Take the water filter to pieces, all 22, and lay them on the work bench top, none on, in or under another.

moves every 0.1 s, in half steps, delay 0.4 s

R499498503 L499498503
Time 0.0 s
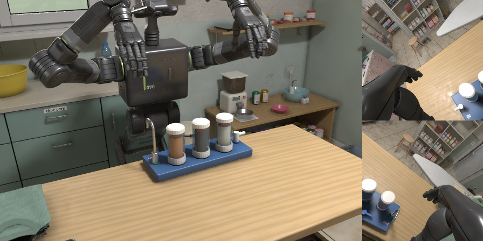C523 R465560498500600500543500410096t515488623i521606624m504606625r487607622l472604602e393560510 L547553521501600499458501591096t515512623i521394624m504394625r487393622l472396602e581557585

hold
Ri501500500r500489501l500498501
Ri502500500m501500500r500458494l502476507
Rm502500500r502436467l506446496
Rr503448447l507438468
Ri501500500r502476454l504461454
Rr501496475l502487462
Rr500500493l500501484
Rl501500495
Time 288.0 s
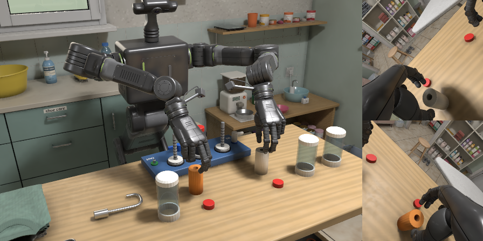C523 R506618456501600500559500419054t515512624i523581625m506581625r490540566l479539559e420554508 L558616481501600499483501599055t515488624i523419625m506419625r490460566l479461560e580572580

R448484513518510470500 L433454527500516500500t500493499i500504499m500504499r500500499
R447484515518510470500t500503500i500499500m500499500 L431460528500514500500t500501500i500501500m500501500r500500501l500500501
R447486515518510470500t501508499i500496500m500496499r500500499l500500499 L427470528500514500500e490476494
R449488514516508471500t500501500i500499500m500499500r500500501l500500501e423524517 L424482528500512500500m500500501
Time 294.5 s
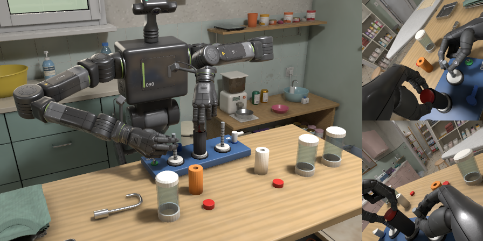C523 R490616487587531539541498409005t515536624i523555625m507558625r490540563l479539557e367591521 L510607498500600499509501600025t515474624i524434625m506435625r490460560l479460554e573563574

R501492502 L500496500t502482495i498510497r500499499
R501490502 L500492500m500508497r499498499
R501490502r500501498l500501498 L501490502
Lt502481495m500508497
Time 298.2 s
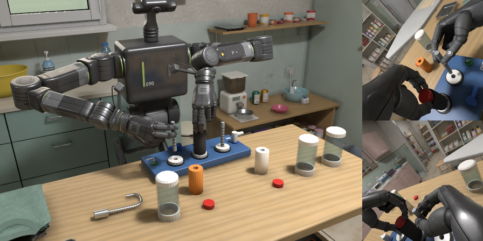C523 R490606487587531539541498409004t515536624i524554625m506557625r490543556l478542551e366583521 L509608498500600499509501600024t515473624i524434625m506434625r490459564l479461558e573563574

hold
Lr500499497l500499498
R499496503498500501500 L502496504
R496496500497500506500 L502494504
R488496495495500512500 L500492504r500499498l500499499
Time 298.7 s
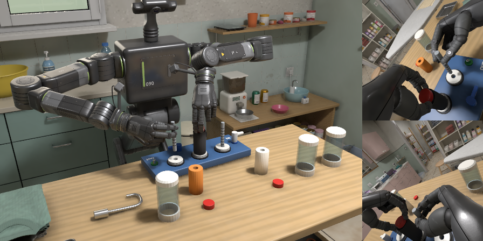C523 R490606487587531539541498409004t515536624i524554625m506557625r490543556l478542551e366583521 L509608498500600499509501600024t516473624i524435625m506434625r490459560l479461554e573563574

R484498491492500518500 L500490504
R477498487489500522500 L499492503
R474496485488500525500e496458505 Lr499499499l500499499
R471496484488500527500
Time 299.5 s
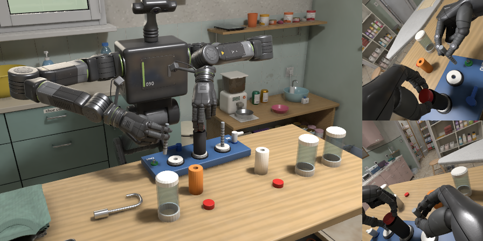C523 R484606483580549535542498409004t515536624i524554625m506557625r490543556l478542551e365574522 L509607498500600499509501600024t516473624i524435625m506434625r490458556l478459551e573562574

R475500479488500527500
R477502483488500527500
R478506485487500530500
R479510486487498530500e511476496
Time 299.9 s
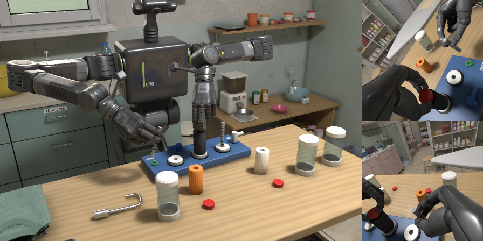C523 R478607479568567530542498409004t515536624i524554625m506557625r490543556l478542551e364568523 L509607498500600499509501600024t516473624i524435625m506434625r489457556l478458551e573562574

R479512486486500528500
R478512489486500528500
R479514491488500527500
R481514490488500529500
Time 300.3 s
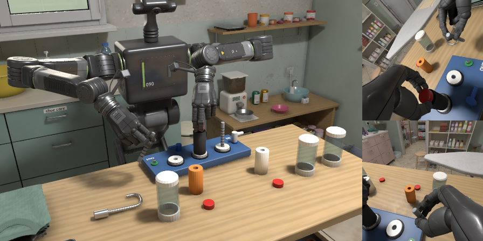C523 R472609474553581524542498409004t515536624i524554625m506557625r490543556l478542551e366565523 L509607498500600499509501600024t516473624i524435625m506434625r489457556l478458551e573562574

R480516488487500530500
R480514488486500528500
R479514486488500527500
R481514485488500527500e523480492
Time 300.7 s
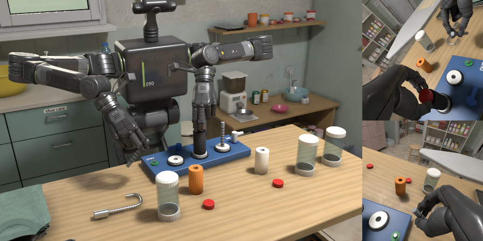C523 R467613471537592516543499410004t515536624i524554625m506557625r490543556l478542551e368561522 L509607498500600499509501600024t516473624i524435625m506434625r489457556l478458551e573562574

R482514484487500530500
R486514487487500530500t504527488i497487494
R487514489486500528500
R486524492488500527500e521508484
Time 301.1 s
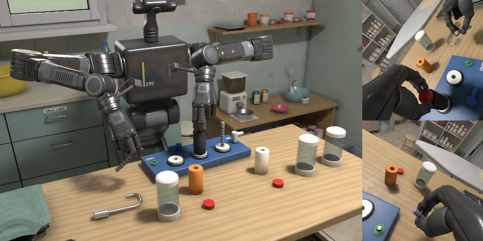C523 R461617468518598508543499410004t515536624i524554625m506557625r490543556l478542551e371559521 L509607498500600499509501600024t516473624i524435625m506434625r489457556l478458551e573562574

R481538490488500527500
R478548489488500525500
R483552493489500522500
R490542499492500518500
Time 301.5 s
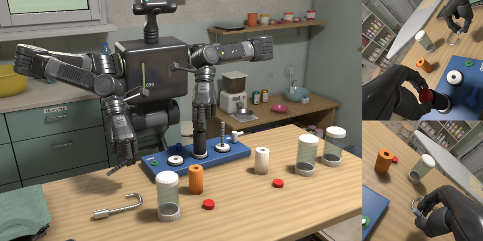C523 R457621464498600499543500410004t516536624i525554625m506557625r490543556l478542551e376555519 L509607498500600499509501600024t516473624i524435625m506434625r489457556l478458551e573563574

R496534500493500513500e516518487
R498520501495500507500
hold
R499500503
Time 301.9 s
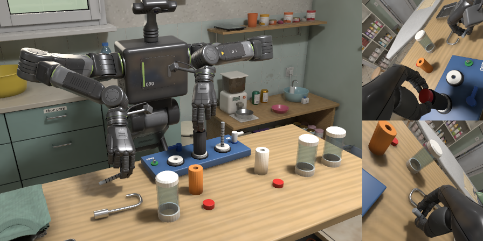C523 R453631461482598491543500410004t516536624i525554625m506557625r490543556l478542551e379558515 L509607498500600499509501600024t516473624i524435625m506434625r489457556l478458551e573562574

hold
hold
R501506502 L502492504
R501514502 L502488504
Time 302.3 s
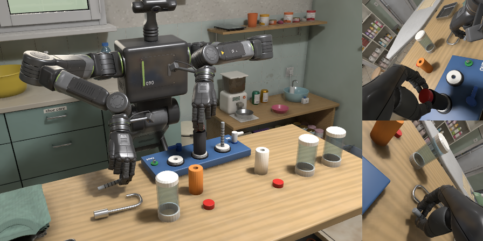C523 R452635461477597489543500410004t516536624i525554625m506557625r490543556l478542551e382561514 L509607498500600499509501600024t516473624i524435625m506434625r489457556l478458551e573562574

R501516502 L502486504
R501512502 L502486504
R501510502 L502484504
R500508504 L504482503
R499506503 L504480503
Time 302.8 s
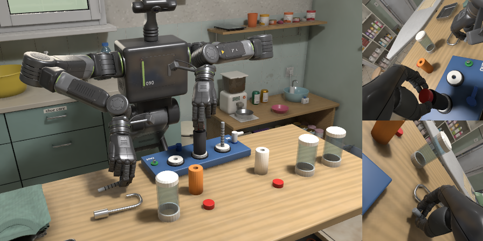C523 R452637461477597489543500410004t516536624i525554625m506557625r490543556l478542551e382561514 L509606498500600499509501600024t516473624i524435625m506434625r489457556l478458551e573561574

L502478504
hold
R501498502 L499492503
hold
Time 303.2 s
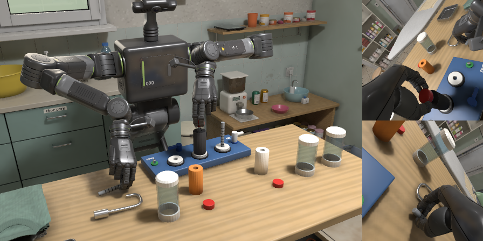C523 R452639461477597489543500410004t516536624i525554625m506557625r490543556l478542551e382563513 L509603498500600499509501600024t516473624i524435625m506434625r489457556l478458551e573560574

hold
Rt502514495i498493497m500494497 L506492494500498500500
R502500504t500501500i500500501m500499500 L512488484500494500500
Rt500499500i500501500m500501500 L520490471499492498500
Rt500501500 L528496460499494498500
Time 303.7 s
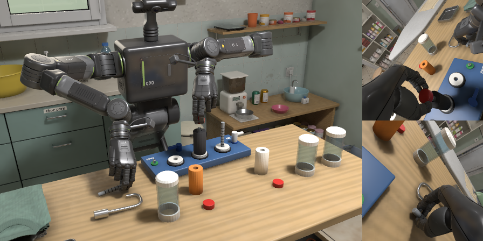C523 R452640461477597489543500410004t516536624i525554625m506557625r490543556l478542551e382563513 L509601498500600499509501600024t516473624i524435625m506434625r489457556l478458551e572559575

Rt500501500i500502500m500501500 L539500447500494500500
Rt500502499i500501500 L545500437498492501500e482506483
Rt500496499i501508500m500506500r500500501l500500501 L546500430498490501500
Rt500495499i500512500r500499502l500500503 L547500427497490499500
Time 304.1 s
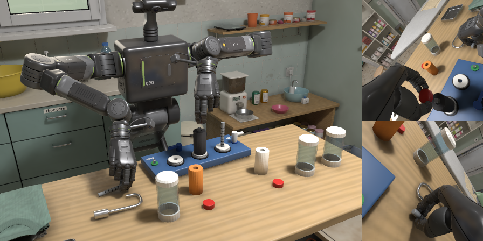C523 R452640461477597489543500410007t516533625i525554625m506557625r490543556l478542551e382563513 L511599495501600499506501600024t516473624i524435625m506434625r489457556l478458551e571559574

Ri500512500m500506500r500498506l500499503 L548510426500490500500
Rt500498500i500512501m500502500r500499504l501498505 L548516426500492500500
Ri499509501l500499503 L544534435497492499500
Ri499506501r500500502l500500503 L538548445497492499500
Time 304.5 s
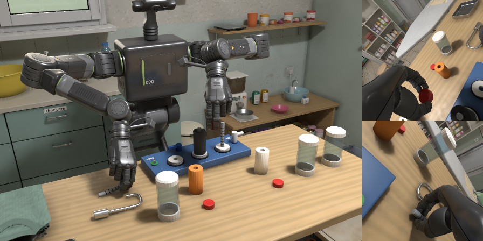C523 R452640461477597489543500410010t516533624i525556625m506560625r490543556l478542551e383562513 L520599482501600499501501600024t516473624i524435625m506434625r489457556l478458551e567560570

Rt500501501i499504502r500500502l500500502 L532560455497492499500
Ri500502502 L525568459
Ri500501501r500500502 L523578463499494498500
Ri500501501r500500502l500500501 L521578468499494498500
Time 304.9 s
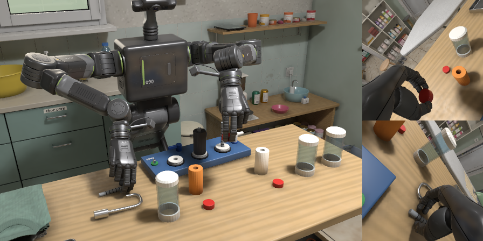C523 R452640461477597489543500410022t515528624i524567624m506565625r490541561l478540556e383562513 L529604467501600499495501600024t516473624i524435625m506434625r489457556l478458551e559565563

Ri501500501 L514574476e465538482
R499500503501500502500i501500501 L508568485
Ri501500500r500499501 L505558493
Ri501499500r500499501l501499501 L502546499
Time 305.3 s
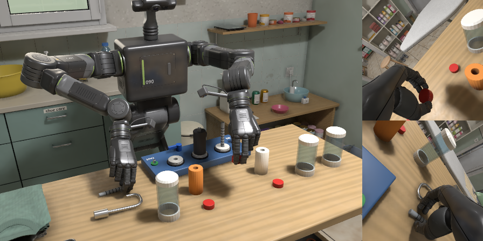C523 R452640461477597489543500410022t516529625i523568626m506565625r490541563l478540558e383562513 L535617457501600499491501600024t516473624i524435625m506434625r489457556l478458551e551573558

L505534504
Ri500498500 L505524504
L505514504
Ri500497499 L501508502
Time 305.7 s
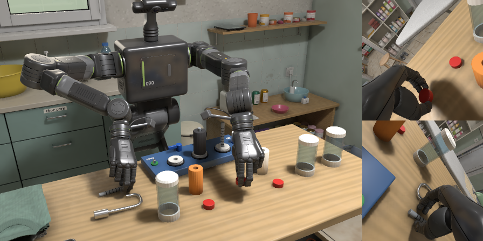C523 R452640461477597489543500410021t516529625i523567626m506565625r490541565l478540559e382563513 L537632453501600499489501599024t516473624i524435625m506435625r489457556l478458551e545580555

L499506503
Ri500497499 L497504504
L498502505
Ri500498500
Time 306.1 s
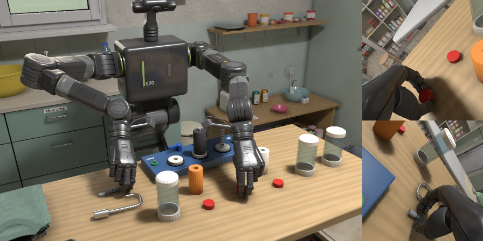C523 R452640461477597489543500410021t516529625i524567626m506565625r490540566l479539560e382563513 L537638453501600499489501599024t516473624i524435625m506435625r489457556l478458551e545584555

hold
L502500504
hold
hold
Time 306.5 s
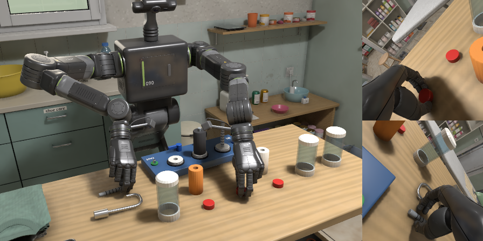C523 R452640461477597489543500410020t516529625i524565625m506565625r490540566l479539560e382563513 L537639453501600498489502599024t516473624i524435625m506435625r489457556l478458551e545584555

Rt499496500i500503500m500504501 Lt500486496i499507498m500507497
Ri500504500 Lt499500500i500501500m500501500
Ri500505500 Lt500501500i500499500m500499500
Ri500505500m500501500 Lt500501500i500498500m500498500
Ri501505500 Lt500501500i500497500m500498500
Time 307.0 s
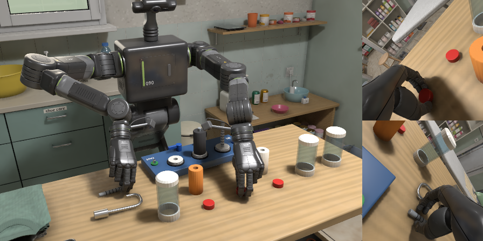C523 R452640461477597489543500410020t516529625i524564625m506565625r490540566l479539560e382563513 L537639453501600498489502599024t516473624i524435625m506435625r489457556l478458551e545584555

Lt500502500i500497500m500497500
Ri501504501 Lt500509500i500491500m500491500r500501504l500501503
Lt500511500i500488500m500491500
Lt500511500i499488500r500502507l501502506
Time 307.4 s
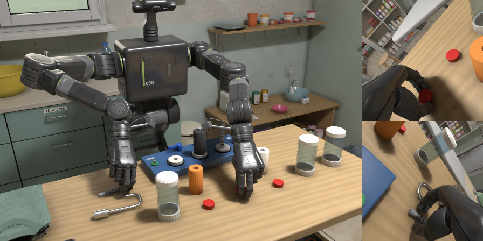C523 R452640461477597489543500410027t515525625i523567625m506568626r490540566l479539560e382563513 L537639453501600499489502599028t515475624i524433625m506433625r489457556l478458551e545584555

Ri500504501 Lt500508500i499491500
Lt500501500m500498500r500500504l500500503
Ri500504501 Lt500497500i500497500r500500502l500500502
Lt500497500m500499500r500500503l500501503
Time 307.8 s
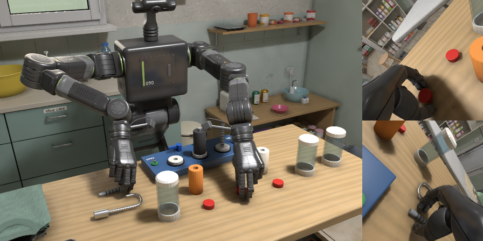C523 R452640461477597489543500410028t515525625i524568625m506568626r490540566l479539560e382563513 L537639453501600499489502599044t515483624i524424625m506424625r490458559l478459554e545584555

Lt500491500i500504500m500503500r500501501l501501501
Lt501483498i500508500m500508499r500500498l501500498
Lt501476495i500513499m500511497
Lt501482496m500507498r500500497
Lt499512501i501498500m500493501r500500502l500500502
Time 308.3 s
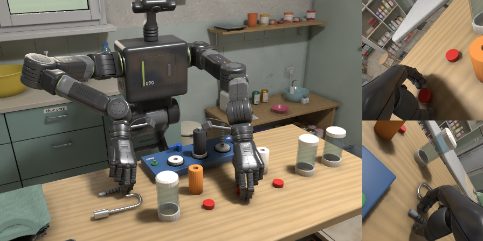C523 R452640461477597489544500410028t515525625i523569625m506568626r490540566l479539560e382563513 L537639453501600499489502599051t515486624i523418625m506422625r490459565l478461559e545585555

Lt498518503m500492502l500500502
Ri501503502 Lt498519502i501493501m500491502
Lt499509501m500497501r500500502l500500501
R501490502 L501488502i500499500l500500501
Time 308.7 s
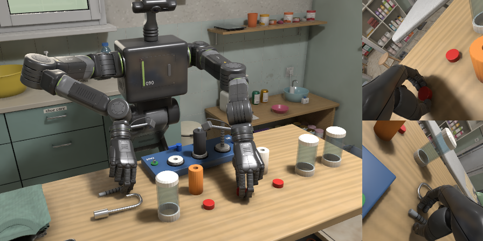C523 R452640461477597489544500410028t515525625i523569625m506568626r490540566l479539560e382563513 L537639453501600499489502599026t516469622i523428625m506429624r490460562l479461557e545585555

R501478502 L499474503t501498500
R505460504i501501500 L499452503t501496500i499501500
R509448509501498497500i500497499 L500436504t501498500i499500500
R518448520503494494500t500499500i499499499m500501500 L495422516t500499500
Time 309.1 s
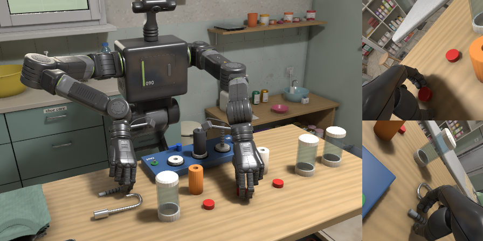C523 R452639461477597489544500410028t515525625i524568626m506568626r490540566l479539560e382563513 L537639453501600499489502599051t514488624i524421625m506422625r490460566l479461559e545584555

R523460531506488490500t500500499i499498499m500500499 L484420529500504500500t500502500i500498500m500498500e535452515
R530468538508486489500t500496499i499503499m500504499 L476422543500508500500
R534472541507486487500t500499500i500500499m500501500 L470428553501510502500
R536474544507486487500t500495500i500505499m500505500 L467432561501510502500t500502500i500498500m500498500
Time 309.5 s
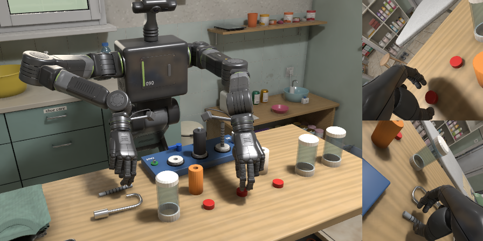C523 R453632462478597489544500410029t515525625i524569626m506568626r490540566l479539560e381560514 L537630453501600499489502599048t515485625i523422625m506421626r490460566l479461559e546581555

R536474544508484486500t500498500i500502500m500502500 L465430565501512502500
R537478543508486486500t500494500i500506500m500506500e497490504 L460434569501512502500t500503500i500497500m500497500
R537482543508486489500t500498500i500502500m500502500 L458442573501512502500t500501500i500499500m500499500
R539492543506488490500t501494500i500506500m500505500 L455456577500512500500t500503500i500497500m500498500e533468532
